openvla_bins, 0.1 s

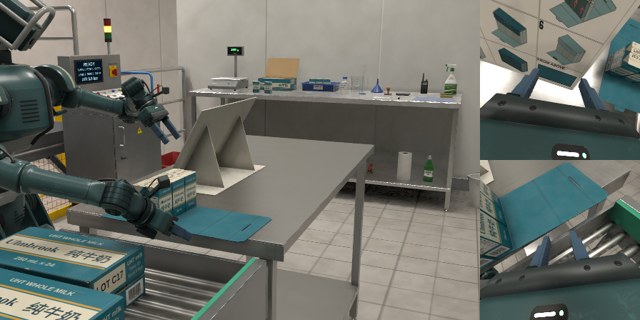R -144 178 1246, 58 46 67, 69 16 -70, 37. L -229 -75 1700, 61 79 -1, -30 22 -93, 78. Base. Camera 471, 0 -97 -23

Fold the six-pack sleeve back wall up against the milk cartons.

128 130 128 127 128 128 78 128 128 128 128 128 128 181 128 128 128
